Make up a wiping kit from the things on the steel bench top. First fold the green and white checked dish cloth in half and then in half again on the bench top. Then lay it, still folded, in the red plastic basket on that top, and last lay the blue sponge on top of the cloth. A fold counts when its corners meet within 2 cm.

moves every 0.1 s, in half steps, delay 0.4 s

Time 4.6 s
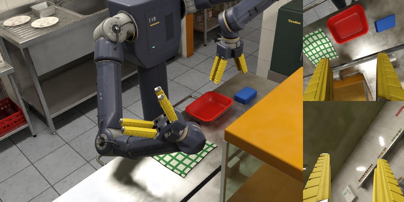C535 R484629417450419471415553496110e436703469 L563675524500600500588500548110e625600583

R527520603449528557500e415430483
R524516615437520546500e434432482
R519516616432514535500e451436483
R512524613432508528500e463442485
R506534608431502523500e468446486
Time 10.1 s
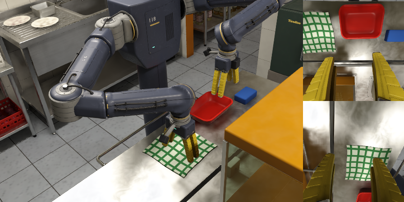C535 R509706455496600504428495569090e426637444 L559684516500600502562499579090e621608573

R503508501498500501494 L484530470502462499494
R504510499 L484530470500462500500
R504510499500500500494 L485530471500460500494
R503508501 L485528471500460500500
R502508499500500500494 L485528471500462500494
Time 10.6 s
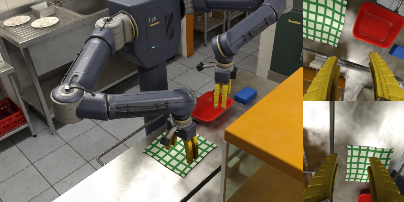C535 R510708455496600504428495569077e428638444 L554692507499600503526497596077e615618563

R503508498 L485530471500462500500e482540478
R504510499500500500494 L484530470500460500494e481542479
R503510501 L484530470500460500500
R503508501500500500494 L485528471500460500494
R503508498 L485530471500462500500
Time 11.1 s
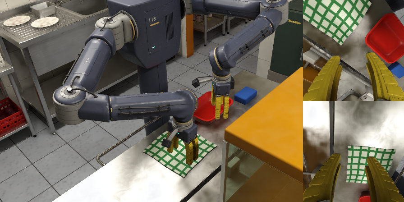C535 R511711454496600503428494569064e429639444 L550700500498600504491496600064e611627557

R503510498500500500494 L484530470502462499494
R502510499 L484530470502460499500
R503508501500500500493 L484530470500460500493
R504508499 L485530471499460498500
R504508499 L486526473499464498500
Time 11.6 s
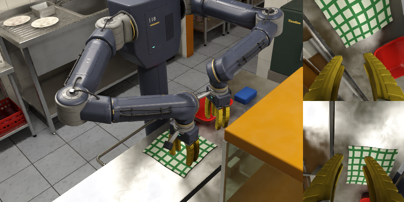C535 R512713454496600504428494569052e430641443 L546708492497600504457495590052e605636552

R502506499 L490516482500478500500
hold
hold
hold
R502546499e506516501 L499546498499498498500
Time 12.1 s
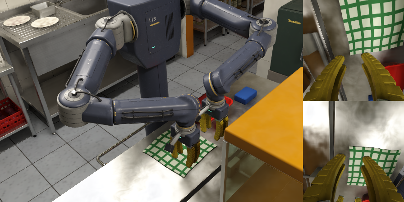C535 R513715454495600504428494569044e431642443 L542715485496600504430495571044e599642548

R503588498500498500500 L497588499
R502598499500498500500 L496598501500498500500
R502572499 L500572500e490556507
R500538500 L498538501
R500514500 L500514500
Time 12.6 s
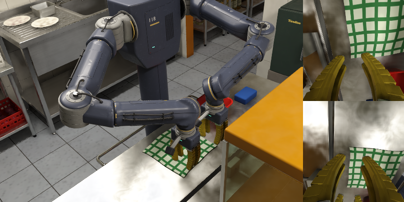C535 R513724454495600504427494568044e432645444 L542724484497600504427495568044e597649547

hold
hold
R493508505500500500486 L496508505501500502486
R490504510500500500473 L490504510501500502473
R485506513 L487504514
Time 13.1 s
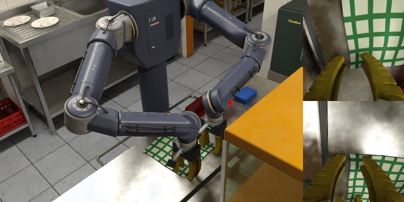C535 R513733454496600503427495568043e433650444 L542733484497600503427495568043e596656548

R483506514501500502460 L486506515500502500460
R486508512501500502465 L486508512500500500460
R490508510 L486508512501500502461
R493504505 L493508507
hold
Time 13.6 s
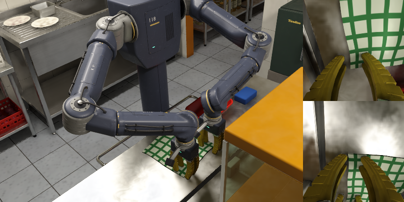C535 R511733456496600503427495568021e431650444 L540733486496600503427495568039e596656548

hold
L501504502
hold
hold
hold
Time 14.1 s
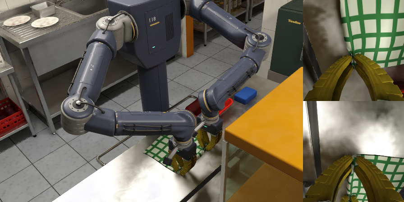C535 R510733457496600503427495568003e430650445 L538733487496600504427494568002e596657549

hold
R485472513499500498500 L487474514498500497500
R469442526498500497500 L474446525497500495500
R457428537497500495500 L460432537497500495500
R453438545497500495500 L456440542497500495500
R446456552495500496500 L449458550497500495500
R439476556495500496500e444484514 L444476556495500493500
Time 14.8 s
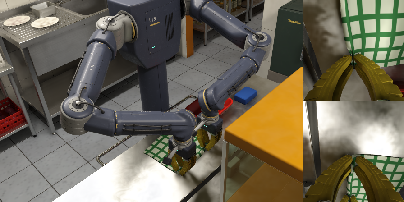C535 R509732458496600503427495568003e429650445 L537732488496600503427495568001e597655549

R441498555497500495500e447494515 L445498555497500495500
R446516552498500497500e453504516 L448512551497502495500
R451530549498500497500 L453528547497500495500
R457536544498500497500 L460534540
R472524527 L475524524499500498500
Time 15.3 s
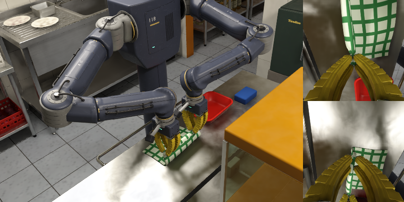C535 R495718471502600497427503568003e411643448 L524719501502600498427503568001e596647546

L492508510
R500500500500500500500
hold
R500500500 L500500500
hold
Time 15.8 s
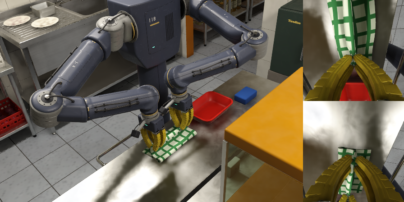C535 R485724481505600495427507568003e404646451 L514724511505600495427507568001e591651543

hold
hold
hold
hold
hold
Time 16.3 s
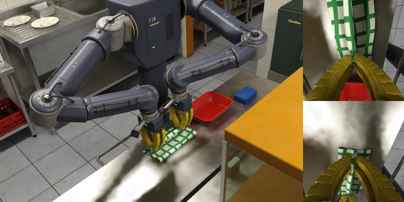C535 R485724481505600495427507568003e405646451 L514724511505600495427507568000e591651544

hold
hold
hold
hold
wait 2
R493512505 L495510506e496516501
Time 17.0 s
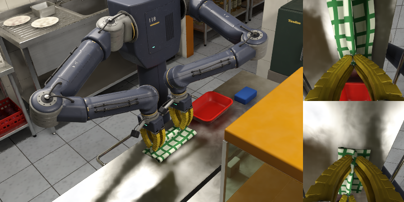C535 R485724481505600495427507568003e405646451 L514724511505600495427507568000e591651544

R490522510 L488522511
R486526512 L483528514
R488524511500500500535 L485524513500500500538
R492516506 L491514511
R497506502 L496506505
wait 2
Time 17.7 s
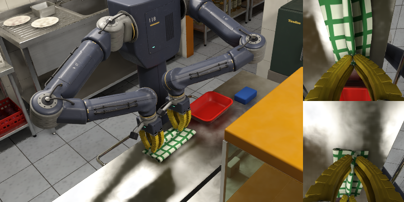C535 R483729483505600495427507568003e404649452 L511729513505600495427507568000e589656543

hold
hold
hold
hold
hold
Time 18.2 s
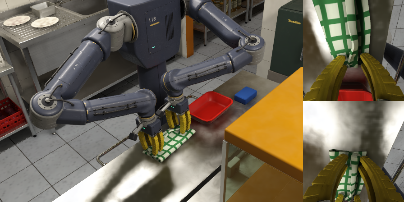C535 R482730484505600495427507568039e403649452 L511730514505600495427507568039e589656543

hold
R500468500504500502503 L500466500500500500503
R500440500507498503500 L505434504
R499440498504490502500 L530434523
R499462496503480501500 L560454544
R501482494502470499500 L581472561503500501500
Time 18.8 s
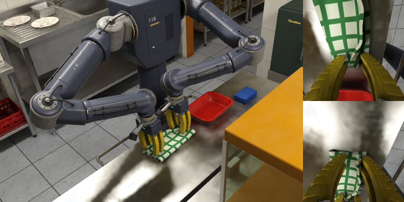C535 R482728484504600496427506568039e403648452 L511728514505600495427507568039e589655543

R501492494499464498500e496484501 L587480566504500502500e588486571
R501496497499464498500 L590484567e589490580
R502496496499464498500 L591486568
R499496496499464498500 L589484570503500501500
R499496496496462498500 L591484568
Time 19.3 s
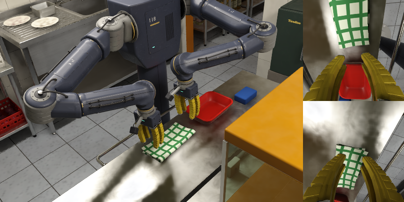C535 R482718483505600499415505553043e400642452 L526716525504600496427506568043e605646553

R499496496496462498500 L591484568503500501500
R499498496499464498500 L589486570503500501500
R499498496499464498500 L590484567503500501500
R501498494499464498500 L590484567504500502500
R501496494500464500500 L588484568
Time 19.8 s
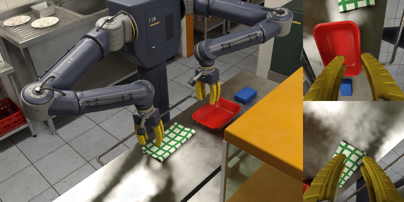C535 R482717482507600499403507521043e399640453 L550712543503600496427505568043e627640578

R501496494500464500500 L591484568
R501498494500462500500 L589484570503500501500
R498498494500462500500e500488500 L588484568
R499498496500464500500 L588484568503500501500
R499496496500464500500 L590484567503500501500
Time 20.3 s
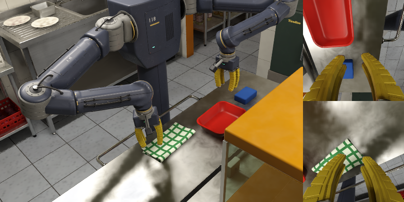C535 R482716480508600501401508489043e397639453 L573707560501600498427502568043e640633613

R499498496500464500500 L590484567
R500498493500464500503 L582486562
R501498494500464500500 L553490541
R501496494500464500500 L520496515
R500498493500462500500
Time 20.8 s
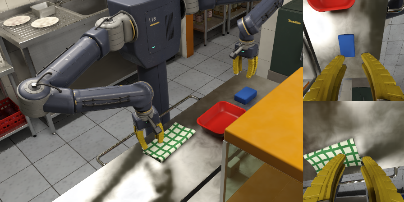C535 R482716479507600504410508456043e397637453 L597703578500600499427500569043e642627650

R499498496500466500500 L499500498503500501500
R499498498500478500500
hold
hold
hold
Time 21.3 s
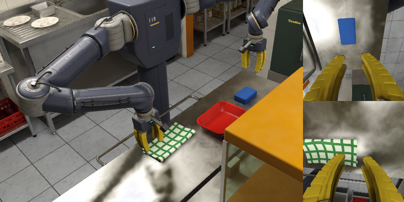C535 R482715478506600506429508430047e397636453 L603702583500600500427500569043e640626660

R493544505500502500500
R488584508500504500500e506526498
R490590507
R498566504499502498485
R503538505
R508514509500500500471
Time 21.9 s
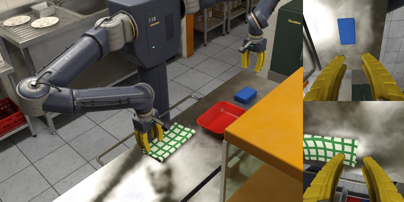C535 R481721478506600506431508428047e398639453 L603702583500600500427500568043e640626659

R512504514
R512506514500500500460
R511506512
R510506510
hold
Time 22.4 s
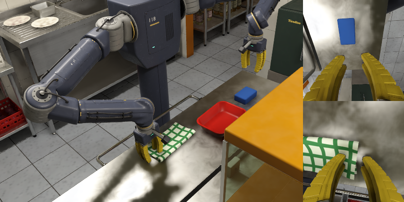C535 R481732479506600506431508428039e401642452 L603702583500600500427500569043e640626659

hold
hold
hold
hold
hold
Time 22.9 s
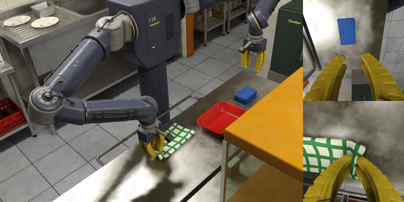C535 R484733482506600506431508428004e404644451 L603702583500600500427500569043e640626659

R513470515496500505500
R528436529490500510500e567476473
R541424542484500516500
R547434550485500520500
R557458558485500520500
R563482566482500520500
R562506564484500516500
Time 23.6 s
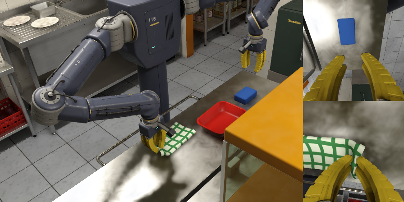C535 R488725486502600501430502428004e416640446 L603702583500600500427500568043e640626659

R556522556486500512500
R550534551488500508500 L500500500
R545536547490500507500
R529524531
R510510510498500501500
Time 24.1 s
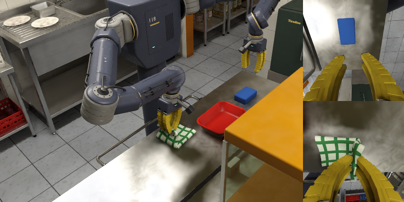C535 R502719501487598487432481430004e462642444 L603702583500600500427499568043e640626659

hold
hold
hold
hold
R505510504
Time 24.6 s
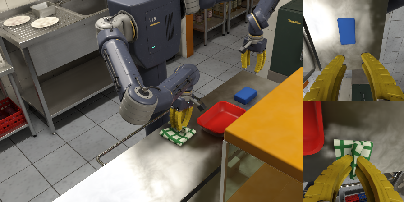C535 R510725509482597481432474431004e478647448 L603702583500600500427500569043e640626659

R508520509500500500518
R507518507
hold
hold
hold
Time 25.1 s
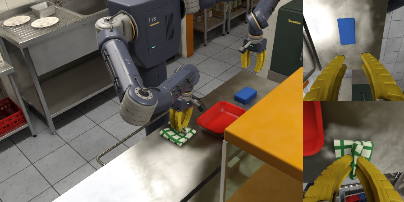C535 R510726509482597481432474431004e478647448 L603702583500600500427500568043e640626659

hold
hold
hold
hold
R506468508500500500515
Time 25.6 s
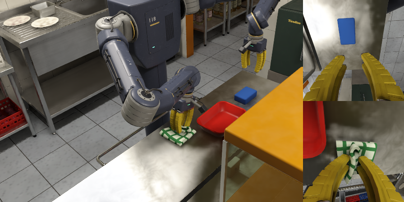C535 R511728510482597481432474431021e480649449 L603702583500600500427500568043e640626659

R514436517500500500537
R523426523e542448508
R525440526
R517464517
R507486507
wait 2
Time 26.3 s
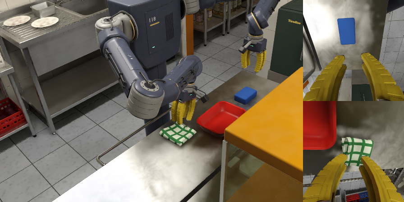C535 R515715514483597481432474431049e487641450 L603702583500600500427500568043e640626659

hold
hold
R497542507500508500500
R495580513500514500500
R496590512500512500500
R498570504500504500481
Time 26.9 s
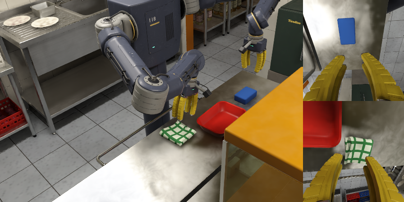C535 R516713515482597481432474431059e488640450 L603702583500600500427500568043e640626659

R494540495
R488516489500500500464
R485504486
R484506484500500500460
R484506484500500500460
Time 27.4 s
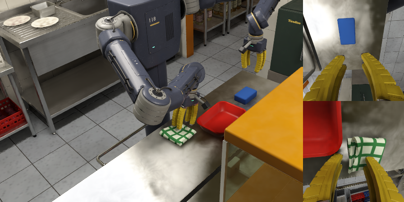C535 R515730517480596482428474436059e488653452 L603702583500600500427500568043e640626659

R484506487500500500490
R489506491499500498490
R495504496499500498495
R500504500500500500500
R500504500501500502493
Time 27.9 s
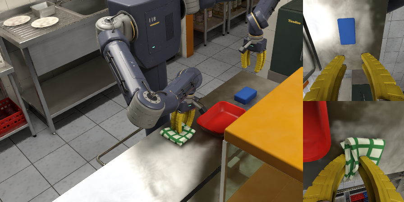C535 R511731513480596483428474436013e482653450 L603702583500600500427500569043e640626659

R501502502500500500494
hold
hold
R500504500
hold
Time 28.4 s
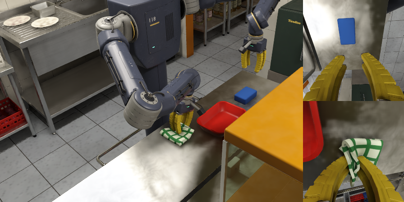C535 R510732512480596482428474436008e481653450 L603702583500600500427500568043e640626659

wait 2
R503462501499500503500
R504422499498498504500
R506398501496498505500
R506398501496498508500
R517400500494498509500
R534410503495498506500
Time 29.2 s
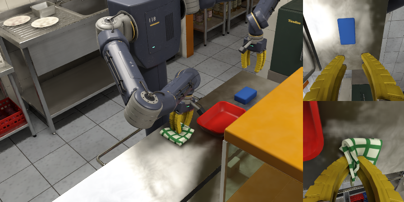C535 R510729512480596482428473436008e482651450 L603702583500600500427500568043e640626659

R563438507496496505500
R592468510498494504500
R610490511499494503500
R612500510500494500500
R610504511499494498500
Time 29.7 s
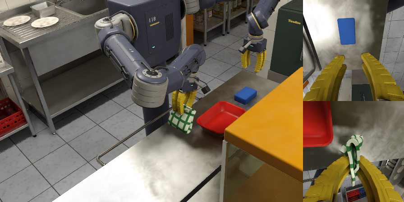C535 R516702513476594477431467436008e492629452 L603702583500600500427500568043e640626659

R604504510
R568502507501496497500
R524500500501498497500
R502500499
hold
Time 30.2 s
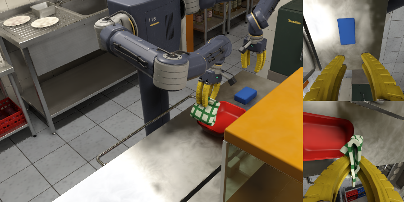C535 R544700515475594475435465433007e511625463 L603702583500600500427500569043e640626659

hold
hold
hold
hold
hold
